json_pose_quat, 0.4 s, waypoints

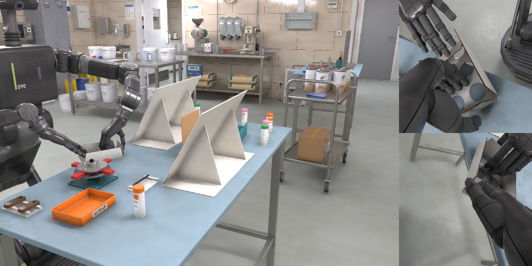R 325 -93 871, -6 -7 -100, 59 80 -9, 30, tips 55 104 74, 26 143 97, 5 155 99, -17 142 101, -40 124 84. L 452 87 881, 6 11 -99, 49 86 12, 53, tips 15 -13 124, 21 -81 125, 4 -81 126, -13 -80 122, -27 -82 109. Base. Camera 1470 -910 1380, -49 82 -30, 86 52 -1
{"right": {"position": [0.325, -0.093, 0.871], "rotation": [0.016, -0.313, -0.949, 0.041], "gripper": 0.030, "thumb": [0.055, 0.104, 0.074], "index": [0.026, 0.143, 0.097], "middle": [0.005, 0.155, 0.099], "ring": [-0.017, 0.142, 0.101], "little": [-0.040, 0.124, 0.084]}, "left": {"position": [0.452, 0.087, 0.881], "rotation": [0.017, 0.254, 0.965, 0.059], "gripper": 0.053, "thumb": [0.015, -0.013, 0.124], "index": [0.021, -0.081, 0.125], "middle": [0.004, -0.081, 0.126], "ring": [-0.013, -0.080, 0.122], "little": [-0.027, -0.082, 0.109]}, "base": [0.000, 0.000, 0.000]}

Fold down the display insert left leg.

{"right": {"position": [0.327, -0.090, 0.862], "rotation": [0.015, -0.312, -0.949, 0.041], "ring": [-0.018, 0.145, 0.097], "little": [-0.041, 0.125, 0.084]}, "left": {"position": [0.452, 0.088, 0.874], "rotation": [0.019, 0.253, 0.965, 0.067], "gripper": 0.056, "thumb": [0.015, -0.013, 0.125], "index": [0.021, -0.088, 0.126], "little": [-0.027, -0.083, 0.109]}}
